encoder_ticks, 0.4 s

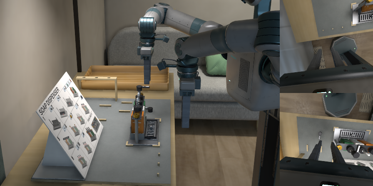R joints 114 70 -104 136 -78 90 89, 407 -340 1031, 0 0 -100, 40 92 0, 38. L joints 133 42 -123 131 -67 69 -124, 439 199 1068, 0 -1 -100, -35 -94 1, 40. Torso joints 702. Base. Camera 932 1351 1661, -26 -89 -37, -96 28 -1
3349,2847,867,3599,1159,3074,3057,38,3556,2526,653,3542,1286,2838,633,40,702,0,0,2048

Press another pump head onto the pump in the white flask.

3270,2941,784,3636,1011,3016,3029,38,3556,2525,653,3540,1286,2839,632,40,701,0,0,2048
